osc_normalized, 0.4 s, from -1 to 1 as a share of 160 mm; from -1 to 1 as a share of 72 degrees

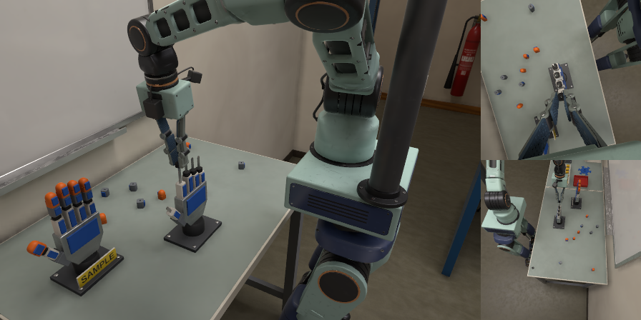R 354 188 249, 0 -16 -99, -100 -2 0, 13. Base. Camera -124 759 644, 42 -77 -48, -87 -49 1

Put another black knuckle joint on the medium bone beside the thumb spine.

[0.001, 0.003, -0.041, 0.000, 0.000, 0.000, 0.99, 0.000, 0.000, 0.000]
